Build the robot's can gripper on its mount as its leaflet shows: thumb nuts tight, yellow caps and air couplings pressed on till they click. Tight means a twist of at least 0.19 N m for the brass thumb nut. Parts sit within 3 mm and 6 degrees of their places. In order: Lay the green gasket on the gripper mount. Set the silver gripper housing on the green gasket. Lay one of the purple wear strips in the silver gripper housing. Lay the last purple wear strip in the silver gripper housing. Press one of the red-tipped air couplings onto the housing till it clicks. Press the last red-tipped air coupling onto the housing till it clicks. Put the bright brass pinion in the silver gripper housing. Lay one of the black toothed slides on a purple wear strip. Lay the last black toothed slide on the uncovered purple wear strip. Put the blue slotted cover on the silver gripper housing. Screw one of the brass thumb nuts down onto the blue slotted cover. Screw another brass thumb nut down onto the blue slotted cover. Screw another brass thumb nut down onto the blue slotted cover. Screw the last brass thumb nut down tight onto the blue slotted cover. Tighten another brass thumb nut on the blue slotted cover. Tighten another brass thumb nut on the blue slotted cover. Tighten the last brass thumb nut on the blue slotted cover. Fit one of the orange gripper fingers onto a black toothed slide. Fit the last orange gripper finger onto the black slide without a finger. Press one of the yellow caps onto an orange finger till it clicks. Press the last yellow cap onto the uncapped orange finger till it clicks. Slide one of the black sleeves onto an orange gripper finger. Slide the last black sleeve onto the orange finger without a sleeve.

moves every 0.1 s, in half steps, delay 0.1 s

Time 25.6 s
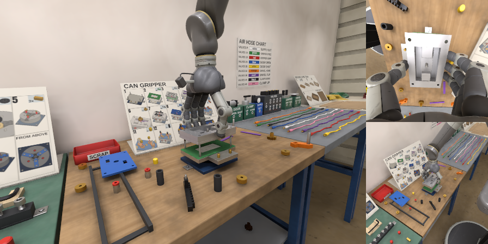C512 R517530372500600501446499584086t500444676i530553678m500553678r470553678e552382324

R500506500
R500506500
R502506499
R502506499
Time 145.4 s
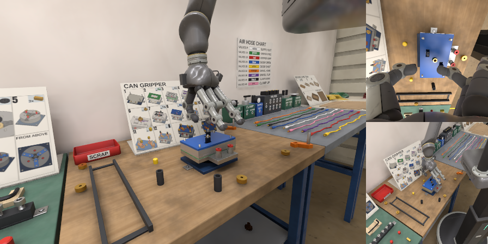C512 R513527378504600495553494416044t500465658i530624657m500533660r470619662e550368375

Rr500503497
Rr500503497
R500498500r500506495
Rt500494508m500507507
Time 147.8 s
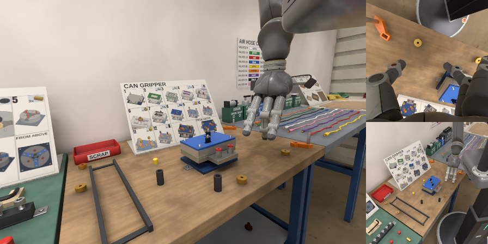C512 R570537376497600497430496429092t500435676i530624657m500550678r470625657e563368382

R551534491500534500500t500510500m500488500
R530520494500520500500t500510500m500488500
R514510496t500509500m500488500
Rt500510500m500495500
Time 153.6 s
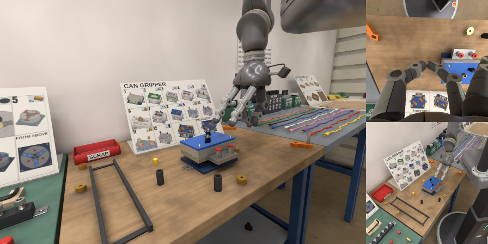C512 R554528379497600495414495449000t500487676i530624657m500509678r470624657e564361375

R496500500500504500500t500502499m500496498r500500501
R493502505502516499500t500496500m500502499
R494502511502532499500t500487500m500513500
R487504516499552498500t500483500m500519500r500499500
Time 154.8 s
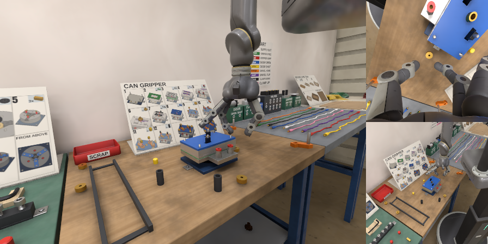C512 R546539387497600502416497554035t500470676i530624657m500528678r470625657e553371380

R494518502501526502500
R498508501500512500500
hold
hold
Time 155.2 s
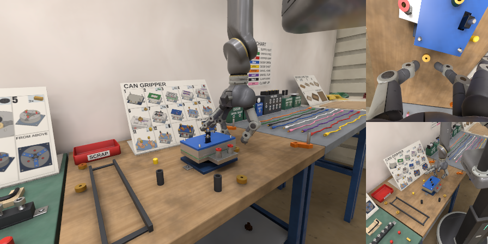C512 R545543387498600503430497571035t500470676i530624657m500528678r470625657e551376382

hold
R499510498501498502500
R498522494
R499528494
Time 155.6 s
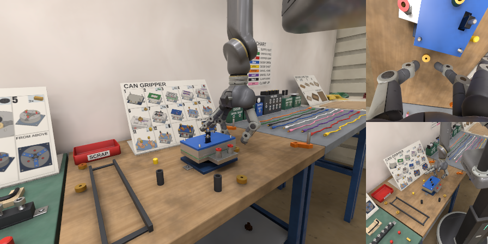C512 R544544387498600503429496571035t500470676i530624657m500528678r470625657e551376383

R500528496
R501524497
R500516500
R499510498501498502500
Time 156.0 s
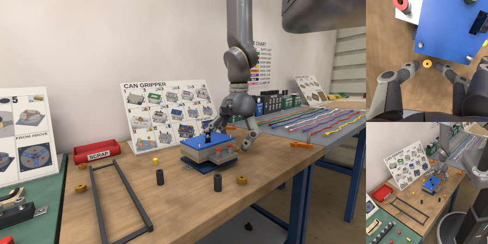C512 R544550386497600503429496571035t500470676i530624657m500528678r470625657e550382387

R500506500
R502502499500500500500
hold
hold
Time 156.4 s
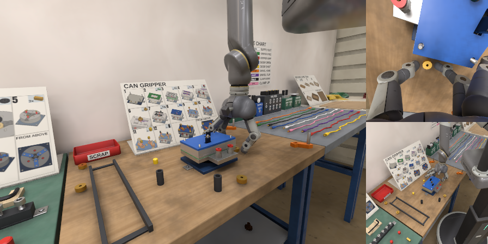C512 R544552386497600503429495570035t500470676i530624657m500528678r470625657e551384388

R500500500t500504500m500496500
Rt500505500m500495500
Rt500505500
Rt500505500m500495500
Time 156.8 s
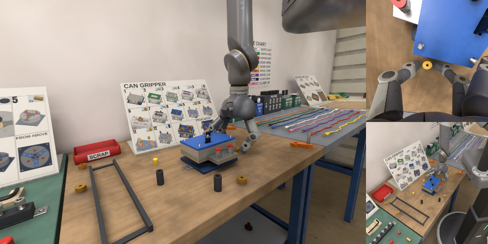C512 R544552386497600503429495570030t500472676i530624657m500526678r470625657e551384388

Rt500505500m500495500
Rt500505500m500495500
Rt500505500m500495500
Rt500502499m500497499r500499501
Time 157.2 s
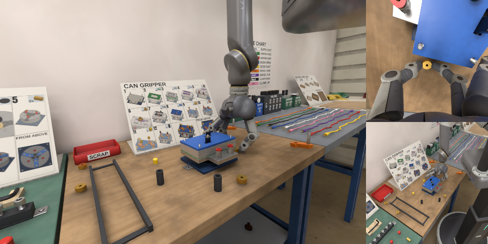C512 R544552386497600503429495570020t500478676i530624657m500521679r470625657e551384388

Rt500504498i500498502m500492497r500496504
Rt500507497i500493506m500488495r500493506
Ri500491508r500493506
Rt500508498i500491507m500488496r500492506
Ri500491506r500492506
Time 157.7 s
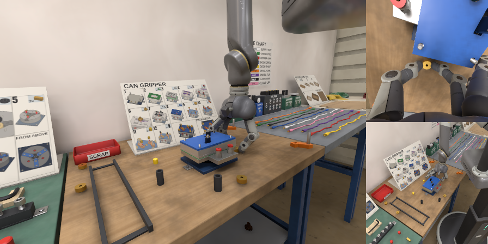C512 R544552386497600503429495570018t500478676i530619662m500520678r470619662e551384388

Ri500493505r500492506
Rr500492505
Rt500508497i500498501r500492505
Rr500493504
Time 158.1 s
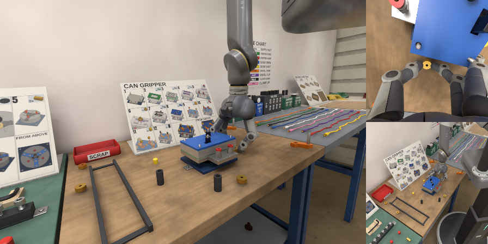C512 R544552386497600503429495570018t500478676i530609669m500519678r470610669e551384388

Rr500493504
R503502497
R503500497r500495502
R505488496
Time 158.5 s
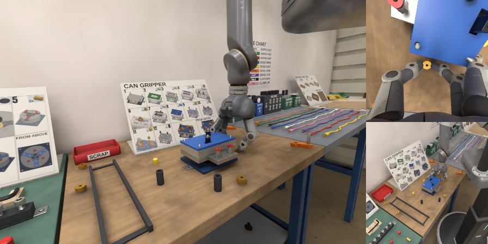C512 R544551387497600503429495570018t500478676i530607671m500520678r470601674e551384388

R503472497r500496501
R498456496500496500500r500496502
R493444494500490500500
R486432487500478500500
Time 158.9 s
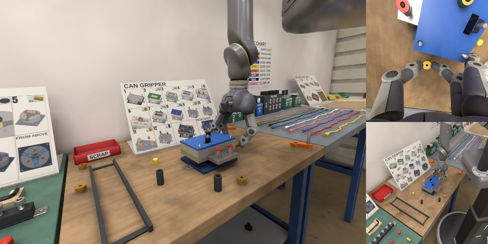C512 R544546386497600503428495570018t500478676i530603674m500520678r470596675e551378384

R474426476499464498500
R458432457499452498500
R440446441499442498500
R426460434499436498500
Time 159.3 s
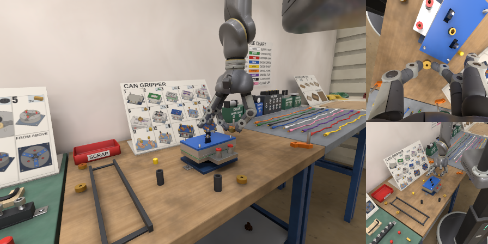C512 R538531381496600502413495549018t500478676i530602674m500520678r470594677e549363370

R420470430499432498500
R419484428500432500500
R420496430500436500500
R432510444500448500500
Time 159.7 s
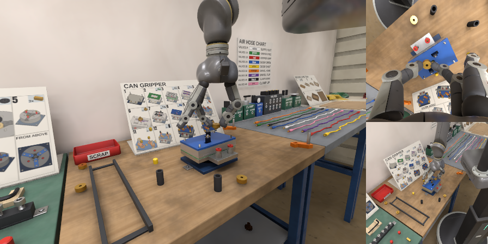C512 R521524366496600501400496501018t500478676i530602674m500520678r470594677e539358354

R447520464500460500500
R472524480498478501500
R491522493498492501500
R499512498
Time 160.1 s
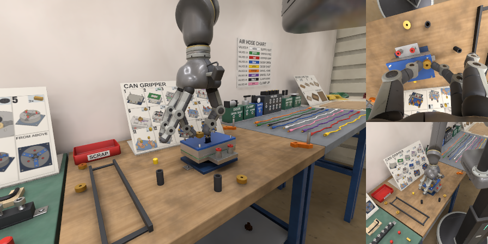C512 R509527357497600499405497470018t500478676i530602674m500520678r470594677e530362348

R500504500501500502500
hold
hold
hold
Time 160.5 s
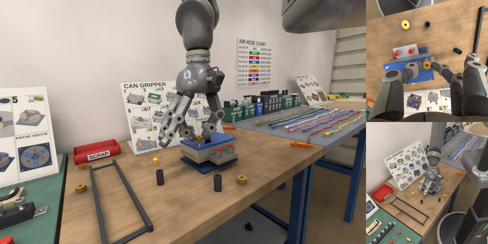C512 R509529357496600499405496469018t500478676i530602674m500520678r470594677e529363349

R500504500
R502508499
R502508499
R502508499
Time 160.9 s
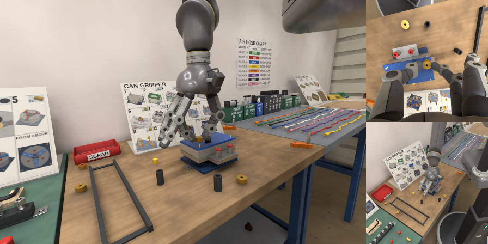C512 R509530357496600499405496469018t500478676i530602674m500520678r470594677e529364349

R500506500
R500506500
R500504500
R500504500
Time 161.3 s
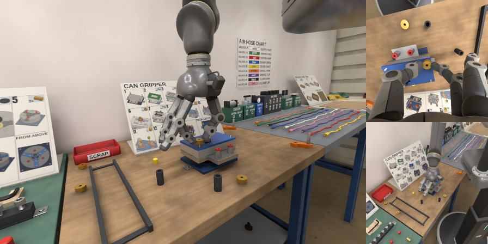C512 R509532356496600499405496469018t500478676i530602674m500520678r470594677e528365350

hold
hold
R500500500
hold
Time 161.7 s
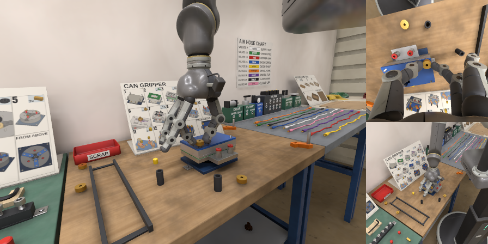C512 R510532356496600499405496469018t500478676i530602674m500519678r470594677e527366350

R500500500500506500500
R500500500500530500500
R500500500500556500500
R500500500500568500500
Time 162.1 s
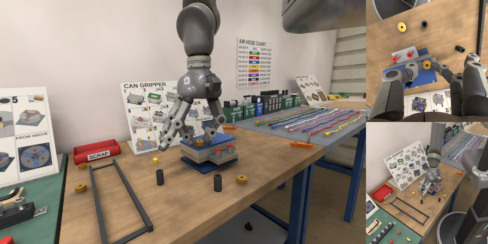C512 R510533356496600500401496485018t500478676i530602674m500520678r470594677e527366349

R499500498498570501500
R499500498498570501500
R499500498500570500500
R499500498502570499500
